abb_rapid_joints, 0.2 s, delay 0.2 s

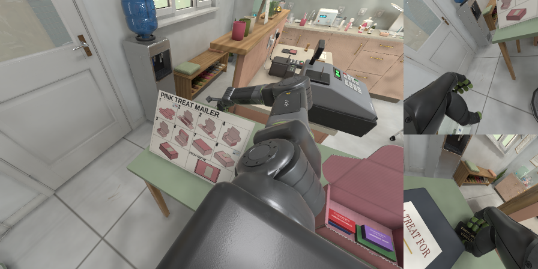R joints 45 85 -75 67 61 -31 60, 374 -734 21, 2 -2 -100, 62 -78 3, 31, tips 16 22 124, 21 68 125, 4 68 125, -12 66 122, -28 65 110. L joints 23 63 -21 135 63 -74 17, 359 224 162, 0 0 -100, -82 57 0, 61, tips 15 -9 124, 21 -85 126, 4 -85 126, -13 -85 121, -28 -88 109. Torso joints 319. Base. Head -54 46. Camera 48 -67 610, 39 -56 -73, -81 -58 2
T_ROB_R: MoveAbsJ [44.6,84.5,-75.0,67.3,60.5,-30.8,59.8], vmax, fine, tool0;
T_ROB_R: g_MoveTo 31.5;
T_ROB_R: Set_thumb [16.0,21.7,124.3];
T_ROB_R: Set_index [20.9,68.4,125.2];
T_ROB_R: Set_middle [4.2,68.0,124.8];
T_ROB_R: Set_ring [-12.5,66.0,122.1];
T_ROB_R: Set_little [-27.9,65.5,109.6];
T_ROB_L: MoveAbsJ [23.1,63.3,-21.2,135.1,63.0,-73.7,17.0], vmax, fine, tool0;
T_ROB_L: g_MoveTo 60.8;
T_ROB_L: Set_thumb [14.5,-9.0,124.3];
T_ROB_L: Set_index [21.4,-84.5,125.6];
T_ROB_L: Set_middle [3.9,-85.1,125.6];
T_ROB_L: Set_ring [-12.6,-85.2,121.3];
T_ROB_L: Set_little [-27.9,-88.0,109.1];
Set_torso [318.6];
Set_base [0.0,0.0,0.0];
Set_head [-54.4,45.9];

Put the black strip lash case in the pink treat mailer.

T_ROB_R: MoveAbsJ [47.1,87.9,-72.2,71.2,62.6,-35.8,56.3], vmax, fine, tool0;
T_ROB_R: g_MoveTo 16.5;
T_ROB_R: Set_thumb [14.9,34.6,121.6];
T_ROB_R: Set_index [20.9,60.6,123.6];
T_ROB_R: Set_middle [4.2,64.8,124.0];
T_ROB_R: Set_ring [-12.3,64.2,121.1];
T_ROB_R: Set_little [-27.9,63.8,109.6];
T_ROB_L: g_MoveTo 61.1;
T_ROB_L: Set_thumb [14.6,-9.1,124.3];
T_ROB_L: Set_index [21.4,-84.4,125.6];
T_ROB_L: Set_middle [3.9,-85.3,125.6];
T_ROB_L: Set_ring [-12.6,-84.9,121.3];
T_ROB_L: Set_little [-27.8,-88.2,109.0];
Set_base [0.0,-0.1,0.0];
Set_head [-54.2,45.9];
